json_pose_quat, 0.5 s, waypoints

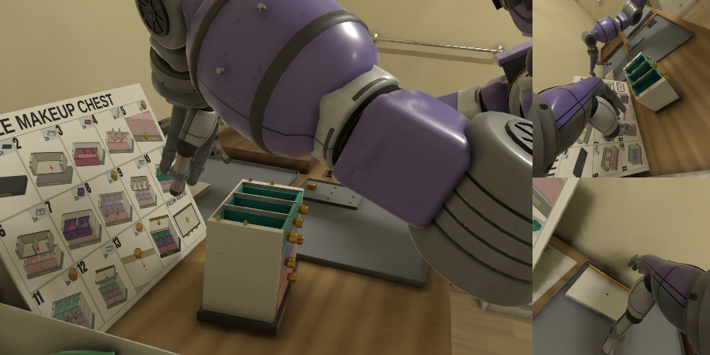R 713 -162 101, 5 0 -100, 100 -2 5, 96, tips 15 -35 107, 21 128 108, 4 129 109, -13 130 106. L 516 297 229, 20 4 -98, -17 99 0, 24, tips 15 -27 124, 21 -66 126, 4 -66 126, -13 -66 121. Base. Camera 280 816 426, 25 -92 -32, -95 -29 9
{"right": {"position": [0.713, -0.162, 0.101], "rotation": [0.015, 0.714, 0.700, 0.018], "gripper": 0.096, "thumb": [0.015, -0.035, 0.107], "index": [0.021, 0.128, 0.108], "middle": [0.004, 0.129, 0.109], "ring": [-0.013, 0.130, 0.106]}, "left": {"position": [0.516, 0.297, 0.229], "rotation": [0.103, -0.085, 0.991, 0.011], "gripper": 0.024, "thumb": [0.015, -0.027, 0.124], "index": [0.021, -0.066, 0.126], "middle": [0.004, -0.066, 0.126], "ring": [-0.013, -0.066, 0.121]}, "base": [0.000, 0.000, 0.000]}

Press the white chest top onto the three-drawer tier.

{"right": {"position": [0.734, -0.158, 0.078], "rotation": [0.019, 0.710, 0.703, 0.020], "thumb": [0.015, -0.021, 0.118], "index": [0.021, 0.112, 0.121], "middle": [0.004, 0.113, 0.121], "ring": [-0.013, 0.112, 0.119]}, "left": {"ring": [-0.013, -0.067, 0.121]}}
